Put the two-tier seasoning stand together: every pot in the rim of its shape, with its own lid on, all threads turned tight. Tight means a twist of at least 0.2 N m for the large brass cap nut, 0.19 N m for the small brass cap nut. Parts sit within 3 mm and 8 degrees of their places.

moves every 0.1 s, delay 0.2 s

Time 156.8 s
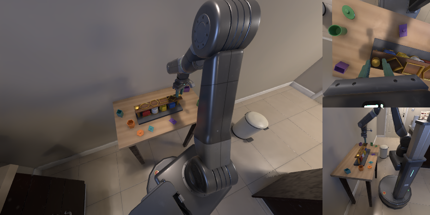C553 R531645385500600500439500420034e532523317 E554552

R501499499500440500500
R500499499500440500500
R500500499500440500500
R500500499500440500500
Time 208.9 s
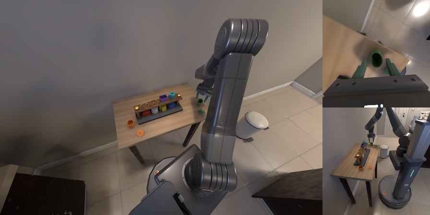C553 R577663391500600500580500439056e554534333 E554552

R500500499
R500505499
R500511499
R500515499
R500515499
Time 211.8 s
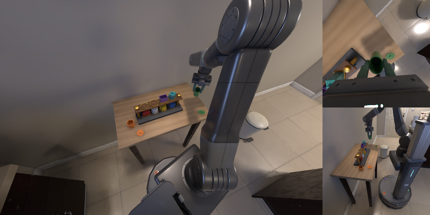C553 R558633385501600500599499484039e543518310 E554552

R452480486500467500500
R451484486499466500500
R451487486499466501500
R451490486500466501500
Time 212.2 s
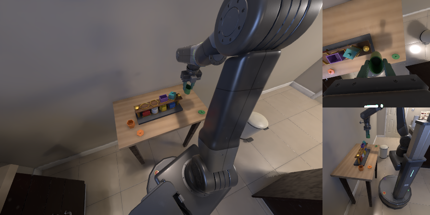C553 R537623380501600500595499532039e537514301 E554552

R451493486500465501500
R450496485500465501500
R450499486500465501500
R451503486500465500500
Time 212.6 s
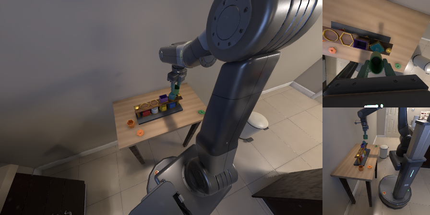C553 R516620374500600500566500575039e531513295 E554552

R451507486500465500500
R451511486500466501500
R452516486500467501500
R455522487500468501500
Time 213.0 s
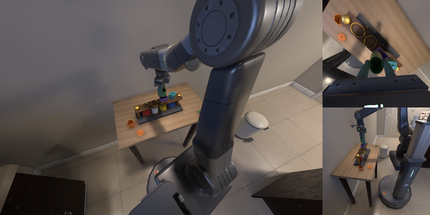C553 R494622368501600500519500598039e523515295 E554552

R458526488500470501500
R466526491500476501500
R476523493500483500500
R489513496500491500500
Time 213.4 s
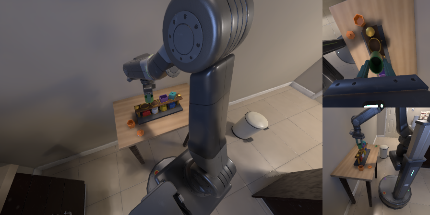C553 R475632362500600500474500596039e513519298 E554552

R498504498500497501500
hold
hold
hold
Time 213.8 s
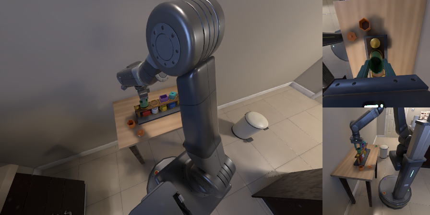C553 R471637361500600500462500593039e510520299 E554552

hold
R501499500
hold
R502499500
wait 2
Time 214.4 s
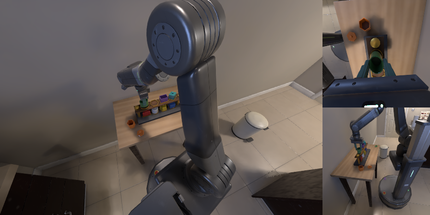C553 R471636361500600500463500593039e510520299 E554552

hold
R501503500500504500500
R501506501500507500500
R501507501500506500500
R501506500
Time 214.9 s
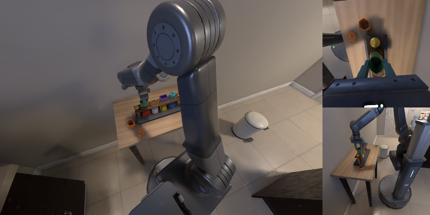C553 R471637361500600500466500594039e509521300 E554552

R501507499
R501507499
hold
hold
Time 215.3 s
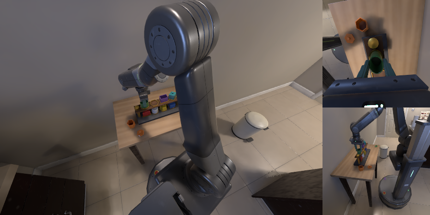C553 R471641361500600500470500595039e508522301 E554552

R501501500500500500511
hold
hold
hold
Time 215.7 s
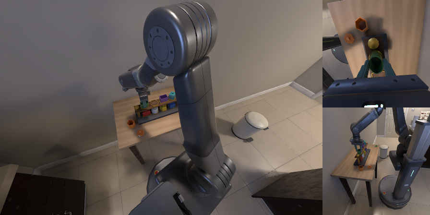C553 R471641362500600500470500595045e508522302 E554552

R501497499
R501488499
R499479498500500501512
R492478492
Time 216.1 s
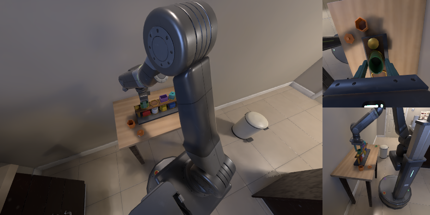C553 R471640361500600500470500595050e509522301 E554552

R482482483
R470495472
R461508466
R461523466500500499500
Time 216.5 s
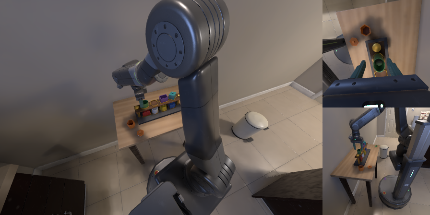C553 R463633355499600500470500595062e508519295 E554552

R467535470
R476547477
R484551485
R492546492
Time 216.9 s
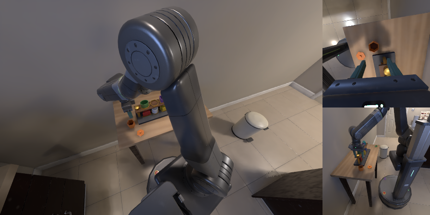C553 R449647342501600500470500595062e496525294 E554552

R498534496
R501518498
hold
R501500500
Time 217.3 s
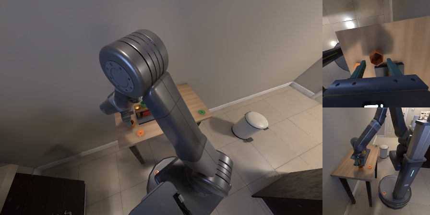C553 R446662340501600500470500595062e487532297 E554552

hold
R501500501
R501505501
R501511501
R501515501
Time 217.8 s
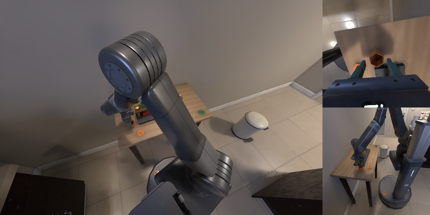C553 R446663340500600500470500595062e486533298 E554552

R501515500
R501512500
R501508500
hold
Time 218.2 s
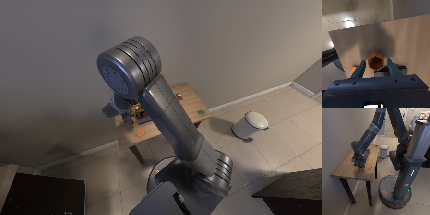C553 R446669340500600500470500595062e483536300 E554552

hold
R501499500500500501474
hold
hold
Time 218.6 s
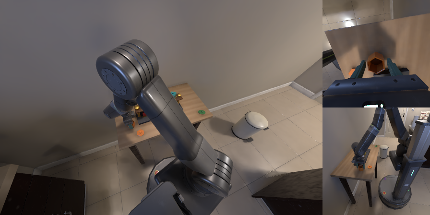C553 R446671340500600500470500595062e483537300 E554552

hold
hold
hold
hold
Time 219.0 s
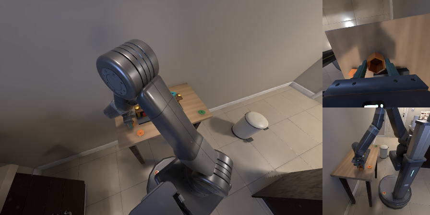C553 R446671340500600500470500595045e483537300 E554552

hold
R501485499
R502469499
R502452499
R502443500
R502438501
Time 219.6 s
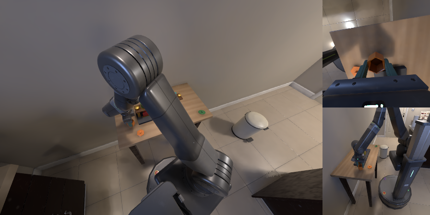C553 R446662340500600500470500595045e489530296 E554552

R505440503
R517446511
R531454520500499499500
R543464528500498500500
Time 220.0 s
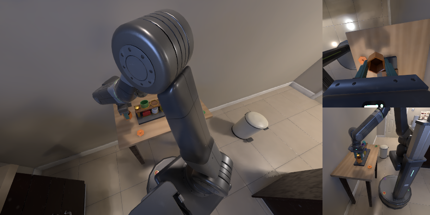C553 R447637341499600500470500595045e503520290 E554552

R549474531500497500500
R553486533500497499500
R553496535500497499500
R550512533500497499500
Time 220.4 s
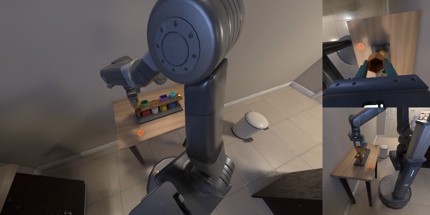C553 R465623353499600500467500594045e515516291 E554552

R545525529
R530533519501499500500
R515532509501499500500
R505520503
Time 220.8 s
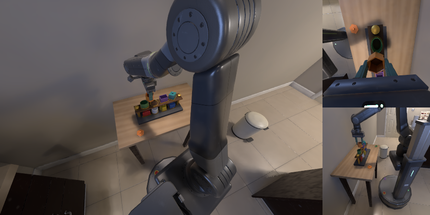C553 R485629367500600499464501593045e518518300 E554552

R502507500
hold
hold
R500503499
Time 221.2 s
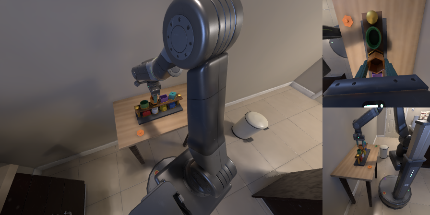C553 R487636368500600500463500593045e517519302 E554552

R501508499
R501509499
R501508499
R501507499
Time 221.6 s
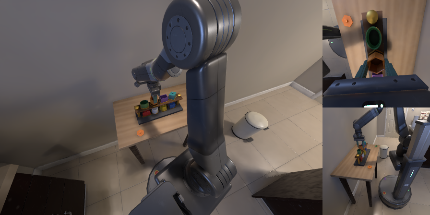C553 R487639368500600500463500593045e516520303 E554552

R501506499
R501503500
hold
hold
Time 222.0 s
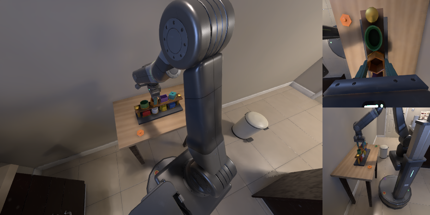C553 R487642368500600500463500593045e515521305 E554552

R501501500500500500511
hold
hold
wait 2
R501499499
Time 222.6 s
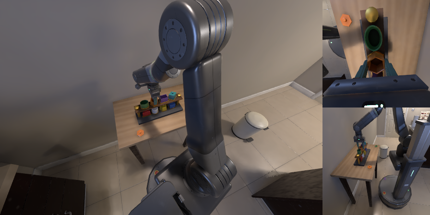C553 R487642368500600499463500593056e514521305 E554552

R501491498500501500500
R500477497
R496465490500505500500
R490460479500511500500
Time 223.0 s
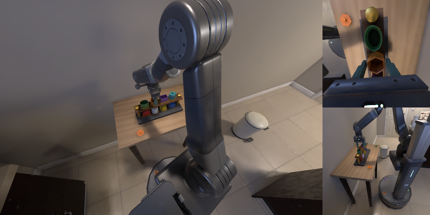C553 R487639367500600499464501593056e516520302 E554552

R483472467500517500474
R477494457500522500500
R475517454500524500500
R476531456500524500500
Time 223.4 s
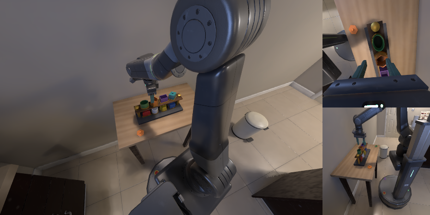C553 R481627357500600500482500598056e519514291 E554552

R479541459499522501500
R481546462499520501500
R483550466500518501500
R485553469500516501500
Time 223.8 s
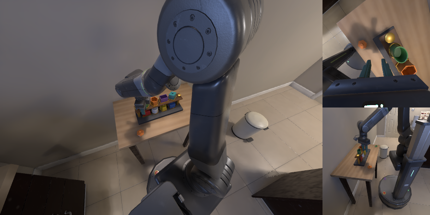C553 R471641339500600500516500599030e510517289 E554552

R488550475500513501500
R491542482500510500500
R496528489500506500500
R499512496
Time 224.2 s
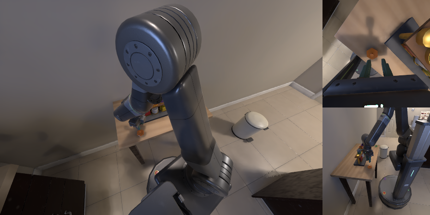C553 R465662327500600500537500593030e494525291 E554552

R501502499
hold
hold
R501506501
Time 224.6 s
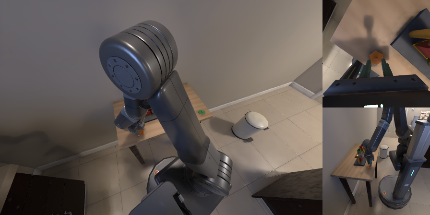C553 R464668325500600500540500592030e492527292 E554552

R501512501499501501500
R500514501
R501511500500500500500
R501506500
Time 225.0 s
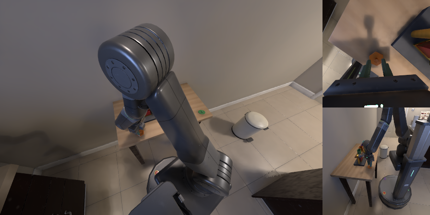C553 R464671325500600499541501591030e489530294 E554552

R501501500
hold
R501500500500500500470
R501500500
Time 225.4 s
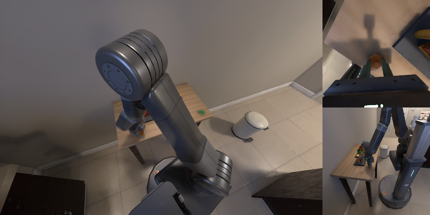C553 R464673325500600499541500591030e487531294 E554552

hold
hold
hold
hold
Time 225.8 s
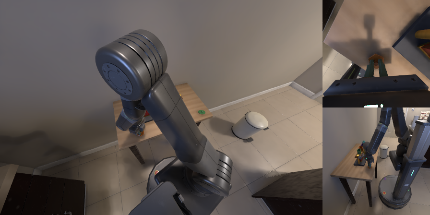C553 R464674325500600499541500591012e487531295 E554552

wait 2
R502487501
R503474503500501501500
R507460510500502501500
R511452518500503500500
R515449524500504500500
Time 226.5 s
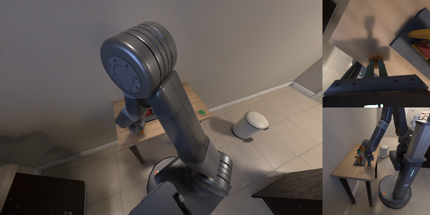C553 R465664327499600500542501591012e495525292 E554552

R517451528500505499500
R518454531500505499500
R520456534500506499500
R522460537501506500500
